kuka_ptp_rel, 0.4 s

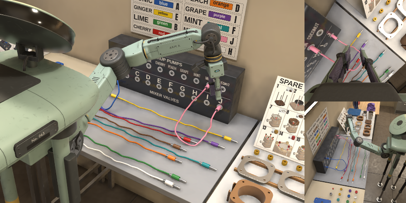R joints -11 112 76 70 -104 -97 -12, 767 -301 218, 14 -18 -97, -79 -62 0, 28. Torso joints 617. Base. Camera -423 -712 923, 73 43 -52, 53 -85 4

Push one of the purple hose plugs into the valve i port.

PTP_REL {A1 2.00, A2 -2.43, A3 -2.23, A4 2.35, A5 -0.32, A6 -1.05, A7 12.28}
